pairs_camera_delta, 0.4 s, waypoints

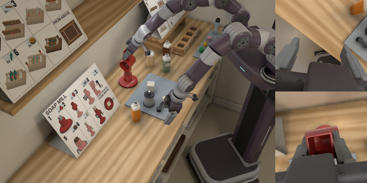R -62 -217 1778, -45 45 77, 44 -63 63, 47. L 137 106 1432, -30 63 71, 0 -75 66, 88. Base. Camera 1307, -1 -71 -70

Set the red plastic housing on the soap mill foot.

R: position x=+0 y=+2 z=+2 rotation rx=-0.5 ry=+0.7 rz=+0.0 grip=-10 | L: position x=+0 y=+0 z=+0 | base forward=+0 left=+0 turn_left=+0.0
